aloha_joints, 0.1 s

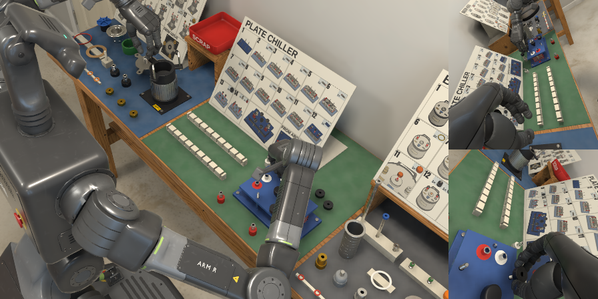R joints 51 44 -39 99 78 -73 -40, 517 -189 93, 18 -2 -98, 30 95 3, 17, tips 15 30 124, 24 61 126, 7 63 125, -10 43 56, -22 42 51. L joints 93 73 -67 111 115 -77 -26, 402 265 264, 0 0 -100, -39 92 0, 14, tips 15 -32 124, 24 -61 126, 6 -61 125, -10 -40 66, -22 -40 59. Torso joints 251. Base. Camera -105 -747 1103, 41 53 -75, 79 -61 0
[1.626, 1.278, -1.165, 1.944, 2.002, -1.349, -0.459, 0.15, 0.015, -0.032, 0.124, 0.024, -0.061, 0.126, 0.006, -0.061, 0.125, -0.010, -0.040, 0.066, -0.022, -0.040, 0.059, 0.896, 0.775, -0.679, 1.721, 1.365, -1.275, -0.698, 0.18, 0.015, 0.030, 0.124, 0.024, 0.061, 0.126, 0.007, 0.063, 0.125, -0.010, 0.043, 0.056, -0.022, 0.042, 0.051, 0.251, 0.000, 0.000, 0.000]

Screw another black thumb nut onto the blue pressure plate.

[1.626, 1.278, -1.165, 1.944, 2.002, -1.349, -0.459, 0.15, 0.015, -0.032, 0.124, 0.024, -0.061, 0.125, 0.006, -0.061, 0.125, -0.010, -0.040, 0.066, -0.022, -0.040, 0.059, 0.889, 0.774, -0.679, 1.715, 1.364, -1.267, -0.708, 0.02, 0.017, 0.047, 0.119, 0.022, 0.051, 0.123, 0.007, 0.056, 0.123, -0.011, 0.043, 0.056, -0.022, 0.042, 0.051, 0.251, 0.000, 0.000, 0.000]
